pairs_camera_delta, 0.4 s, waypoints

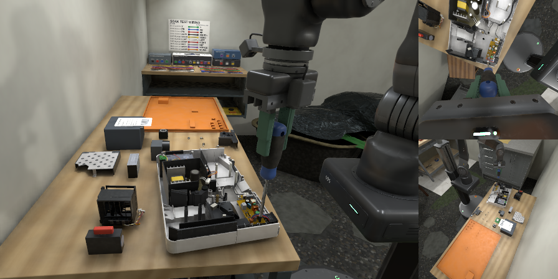R 105 9 419, -5 91 41, 81 -21 56, 32. Camera 379, 5 -91 -41

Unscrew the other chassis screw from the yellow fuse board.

position x=-1 y=-1 z=+0 rotation rx=-1.3 ry=+25.4 rz=+11.3 grip=-9
